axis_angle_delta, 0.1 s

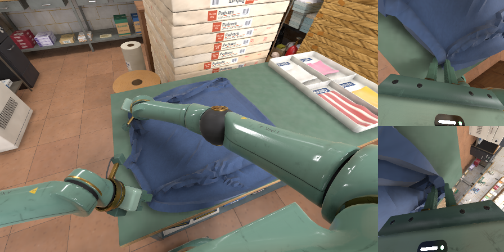R 722 44 852, 74 27 -62, 22 77 60, 18. L 320 53 851, 8 -41 -91, -60 -75 29, 16. Base. Head -20 50. Camera 145 -26 1352, 60 -22 -77, -34 -94 0

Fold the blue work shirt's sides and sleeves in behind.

right position: 0.0 0.1 0.2; rotation: -0.66 -0.74 0.14 0.1; gripper: 2.6
left position: 0.0 0.1 0.0; rotation: -0.92 0.35 0.16 0.2; gripper: 2.5
base: 0.0 0.0 0.0
